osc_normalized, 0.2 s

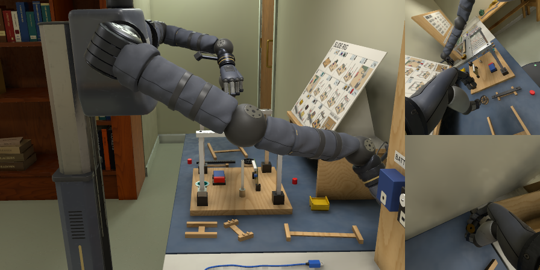R 732 -291 838, 13 5 -99, 53 -85 2, 20, tips 15 28 125, 24 63 126, 6 64 125, -10 40 66, -21 39 60. L 358 261 1042, 2 -14 -99, -14 98 -14, 33, tips 15 -23 124, 23 -70 125, 6 -71 125, -10 -40 66, -22 -39 59. Base. Camera 251 -1112 1362, 1 95 -30, 100 -2 -2

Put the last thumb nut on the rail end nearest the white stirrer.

[0.000, 0.000, 0.000, 0.000, 0.000, 0.000, 0.91, 0.000, 0.016, -0.004, 0.000, -0.011, 0.001, 0.000, -0.009, 0.000, 0.000, 0.000, 0.000, 0.003, 0.000, -0.007, 0.000, 0.000, 0.000, 0.000, 0.000, 0.000, 0.32, 0.000, 0.000, 0.000, 0.000, 0.000, 0.000, 0.000, 0.000, 0.000, 0.000, 0.000, 0.000, 0.000, 0.000, 0.000, 0.000, 0.000, 0.000]
